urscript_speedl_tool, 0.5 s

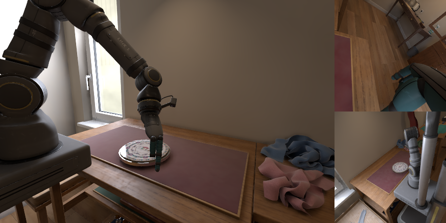R -28 207 379, -1 100 8, 16 8 -98, 59, tips 13 -9 104, 13 88 104, 5 37 63. Base. Camera 1096, 0 22 98, 100 -1 0

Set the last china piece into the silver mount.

speedl(in_tool([0.055, 0.172, -0.031, -0.05, -0.02, -0.33]), a=5)
rq_move(65)
set_thumb([0.000, 0.000, 0.002])
set_index([0.000, 0.000, 0.000])
set_middle([0.000, 0.000, 0.000])
set_base([0.000, 0.000, 0.000])
